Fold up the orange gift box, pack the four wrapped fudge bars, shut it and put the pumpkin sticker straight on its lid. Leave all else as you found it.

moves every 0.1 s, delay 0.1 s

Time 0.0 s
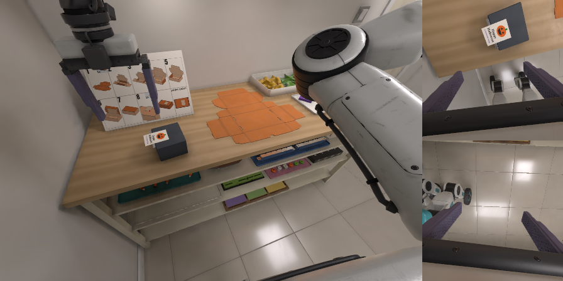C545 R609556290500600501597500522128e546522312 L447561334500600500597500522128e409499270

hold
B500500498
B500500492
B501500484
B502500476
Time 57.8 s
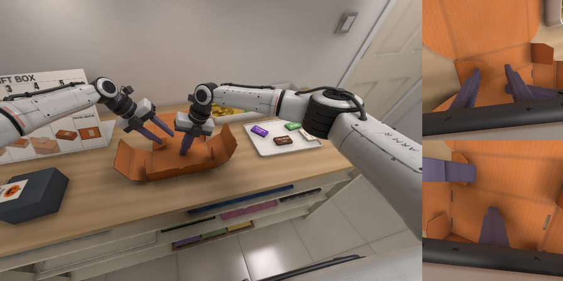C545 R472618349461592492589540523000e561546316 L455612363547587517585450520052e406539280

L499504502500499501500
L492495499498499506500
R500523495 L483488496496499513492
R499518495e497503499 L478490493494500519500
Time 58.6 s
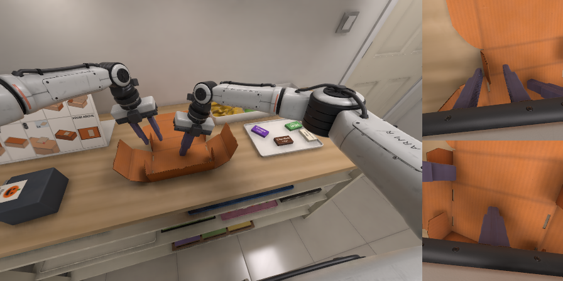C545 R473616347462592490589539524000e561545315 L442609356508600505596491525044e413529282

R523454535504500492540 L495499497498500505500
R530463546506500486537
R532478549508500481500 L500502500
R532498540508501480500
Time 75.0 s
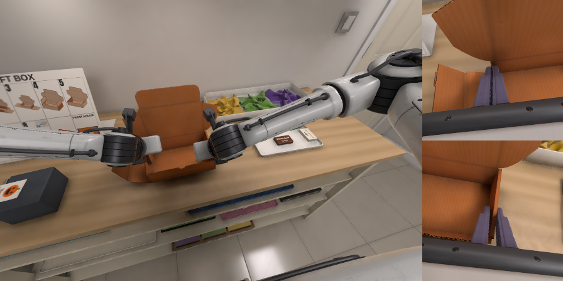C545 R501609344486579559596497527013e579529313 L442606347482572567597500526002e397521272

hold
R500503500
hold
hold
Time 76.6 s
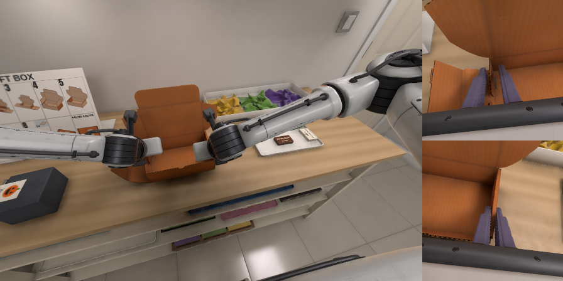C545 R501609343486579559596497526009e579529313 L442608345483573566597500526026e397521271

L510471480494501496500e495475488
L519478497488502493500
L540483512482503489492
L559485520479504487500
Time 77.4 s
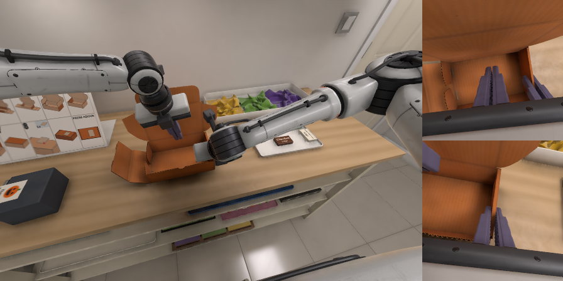C545 R501610343486579559596497527009e579529313 L475592347508595531597485522002e413516280

R501502500 L540512518492500498500e553518516
L530518511496500499500e540518510
L517518506
L505516502
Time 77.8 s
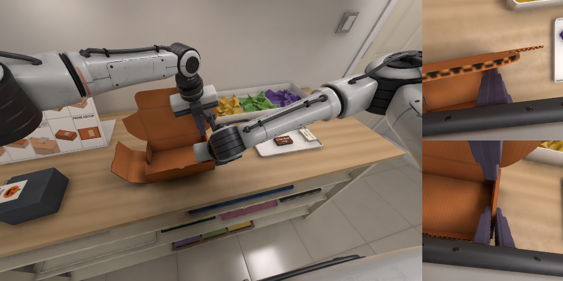C545 R501610343486579559596498527009e579529313 L494597355512598517596484523000e437524288

L499514501
L499514501
L499516501
L498520501499500501500
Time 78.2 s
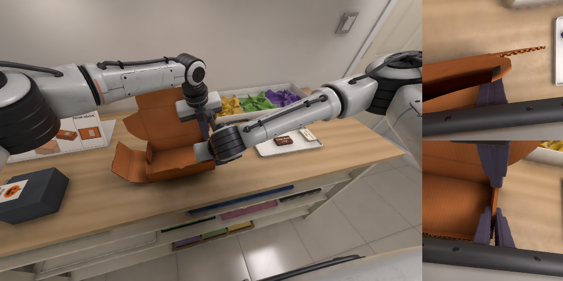C545 R501610344486579559596497527009e579530314 L496601356512598518596484523000e438527289

L498522501
L498523501
L498524501
hold
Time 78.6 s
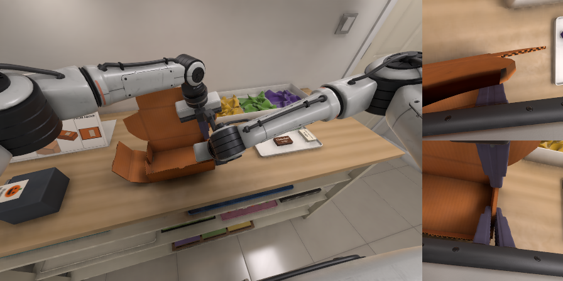C545 R501610344486579559596497527009e579530314 L496601356513598518596483523000e438528289

hold
hold
hold
hold
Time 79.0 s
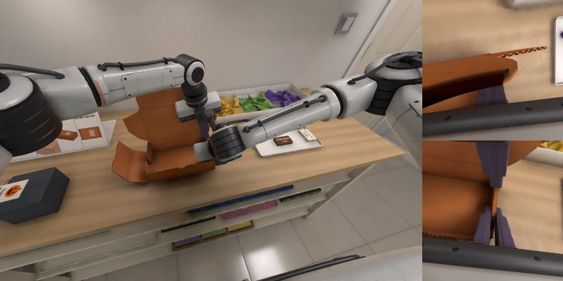C545 R501610344486579559596497527009e579530314 L496601356513598517596483523000e438528289

hold
hold
hold
hold
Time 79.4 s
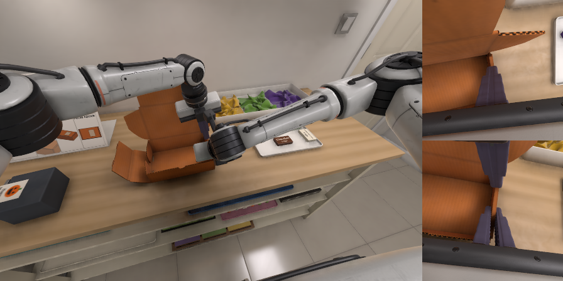C545 R501610344486579559596497526009e579530314 L496601356513598517596483523000e438528289

hold
hold
hold
hold
hold
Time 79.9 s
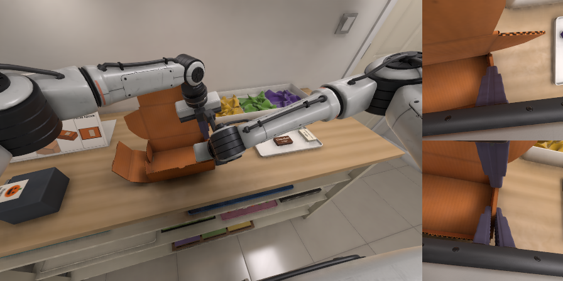C545 R501610344486579559596497526009e579530314 L496601356513598517596483523000e438528289

hold
hold
hold
hold
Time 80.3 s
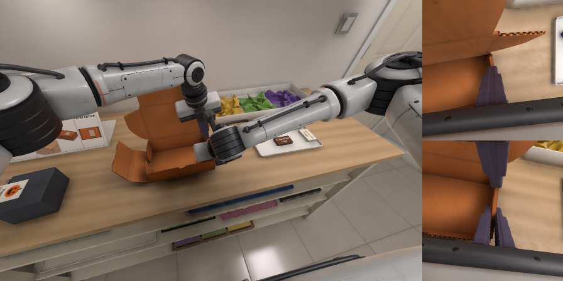C545 R501610344486579559596497526009e579530314 L496601356513598517596483523000e438528289

hold
hold
hold
hold
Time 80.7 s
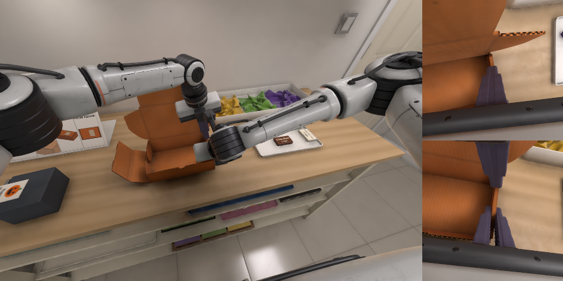C545 R501610344486579559596497526009e579530314 L496601356513598517596483523000e438528289

hold
hold
hold
hold
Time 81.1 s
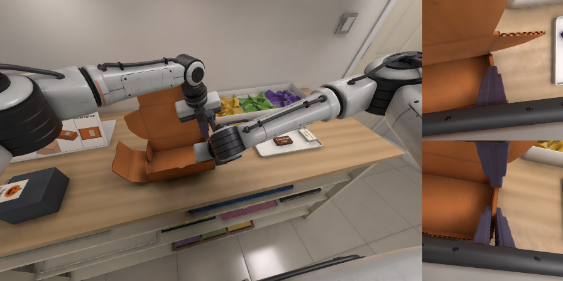C545 R501610344486579559596497526009e579530314 L496601356513598517596483523000e438528289

hold
hold
hold
hold
hold
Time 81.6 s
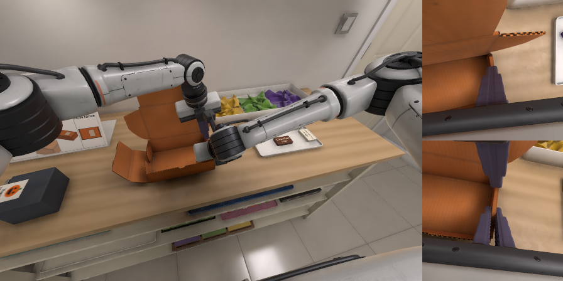C545 R501610344486579559596497526009e579530314 L496601356513598517596483523000e438528289

hold
hold
hold
hold
hold
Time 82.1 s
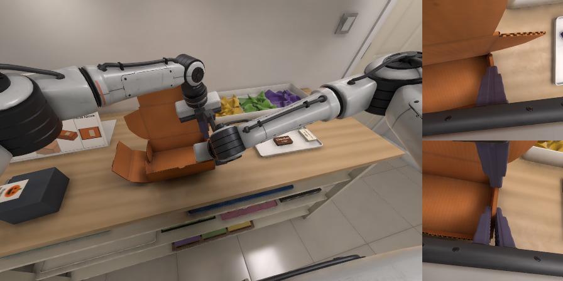C545 R501610344486579559596497526009e579530314 L496601356513598517596483523000e438528289

hold
hold
hold
hold
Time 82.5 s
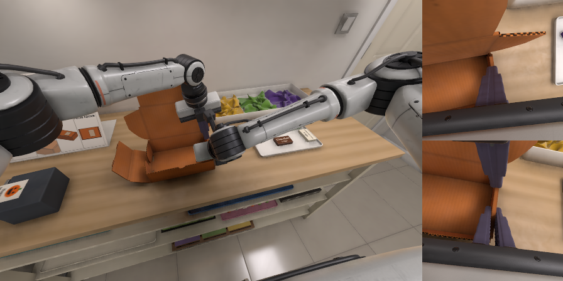C545 R501610344486579559596497526009e579530314 L496601356513598517596483523000e438528289

hold
hold
hold
hold
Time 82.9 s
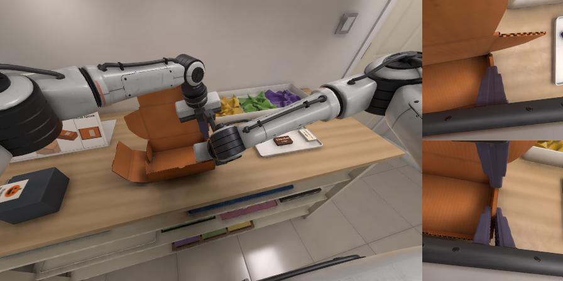C545 R501610344486579559596497526009e579530314 L496601356513598517596483523000e438528289

hold
hold
hold
hold
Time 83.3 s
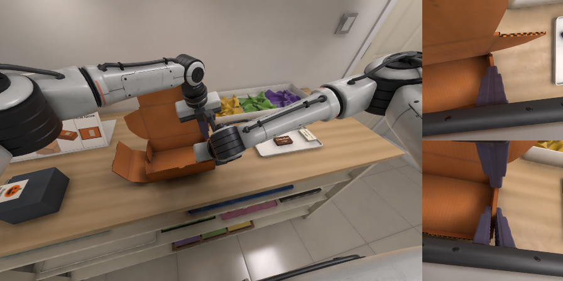C545 R501610344486579559596497526009e579530314 L496601356513598517596483523000e438528289

hold
hold
hold
hold
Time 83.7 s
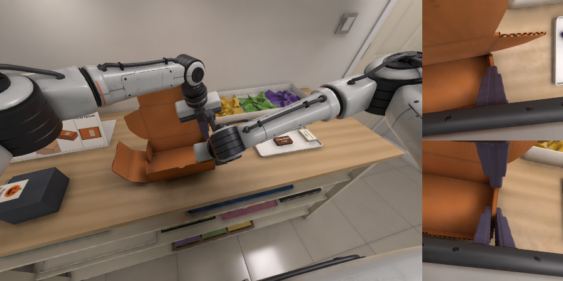C545 R501610344486579559596497526009e579530314 L496601356513598517596483523000e438528289

hold
hold
hold
hold
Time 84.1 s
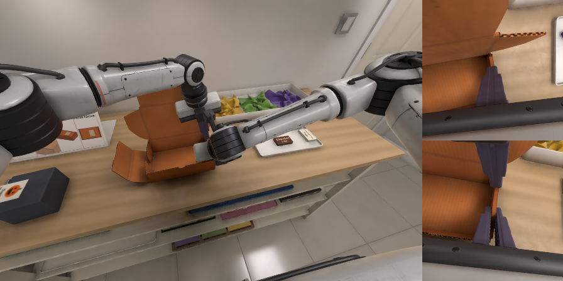C545 R501610344486579559596497526009e579530314 L496601356513598517596483523000e438528289

hold
hold
hold
hold
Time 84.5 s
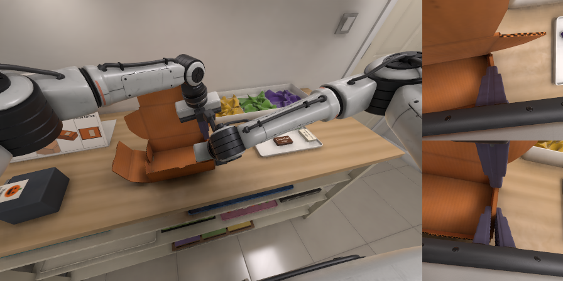C545 R501610344486579559596497526009e579530314 L496601356513598517596483523000e438528289

hold
hold
hold
hold
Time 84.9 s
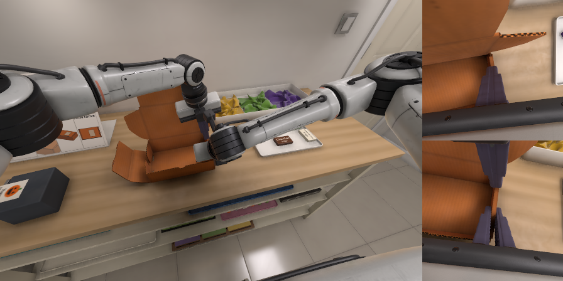C545 R501610344486579559596497526009e579530314 L496601356513598517596483523000e438528289

hold
hold
hold
hold
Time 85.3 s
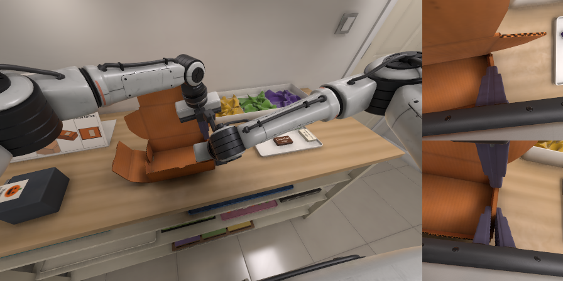C545 R501610344486579559596497526009e579530314 L496601356513598517596483523000e438528289

hold
hold
hold
hold
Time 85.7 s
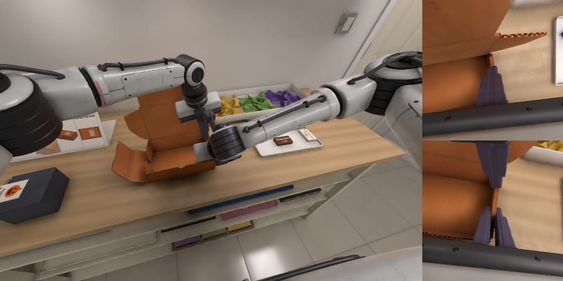C545 R501610344486579559596497526009e579530314 L496601356513598517596483523000e438528289

hold
hold
hold
hold
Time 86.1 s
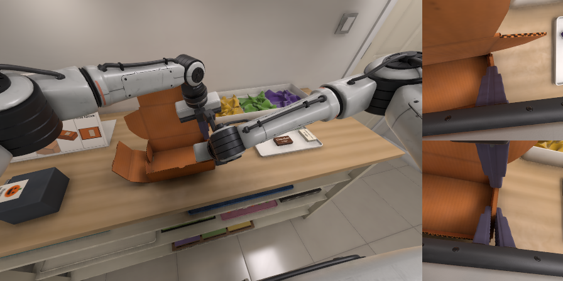C545 R501610344486579559596497526009e579530314 L496601356513598517596483523000e438528289

hold
hold
hold
hold
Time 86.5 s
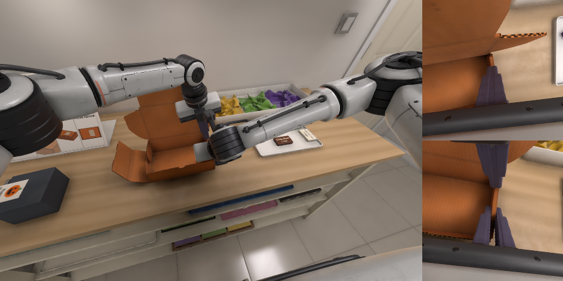C545 R501610344486579559596497526009e579530314 L496601356513598517596483523000e438528289

hold
hold
hold
L499522501
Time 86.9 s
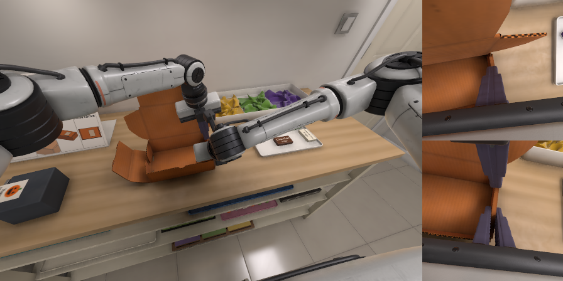C545 R501610344486579559596497526009e579530314 L496602356513598517596483523000e438528289

hold
hold
hold
hold
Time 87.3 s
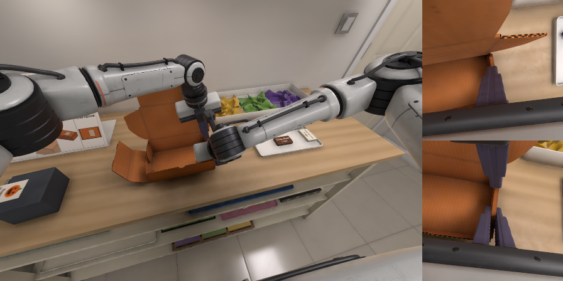C545 R501610344486579560596497526009e579530314 L496602356513598517596483523000e438528289

hold
hold
hold
hold
L498523500
